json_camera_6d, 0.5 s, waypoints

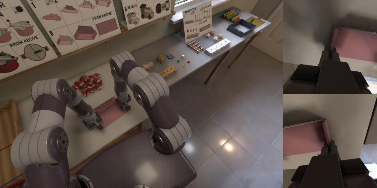R -120 91 935, 0 54 84, 77 -53 34, 10. L -294 209 856, 0 53 85, 77 -54 34, 14. Base. Camera 867, 0 -54 -84
{"right": {"position": [-0.120, 0.091, 0.935], "rotation": [-0.635, -0.652, 0.415, 0.773, -0.534, 0.343], "gripper": 0.010}, "left": {"position": [-0.294, 0.209, 0.856], "rotation": [-0.636, -0.654, 0.410, 0.772, -0.539, 0.338], "gripper": 0.014}, "base": [0.000, 0.000, 0.000]}

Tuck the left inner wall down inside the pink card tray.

{"right": {"position": [-0.121, 0.091, 0.935], "rotation": [-0.635, -0.651, 0.416, 0.773, -0.534, 0.344], "gripper": 0.007}, "left": {"position": [-0.294, 0.210, 0.858], "rotation": [-0.635, -0.653, 0.413, 0.772, -0.536, 0.340], "gripper": 0.014}, "base": [0.000, 0.000, 0.000]}
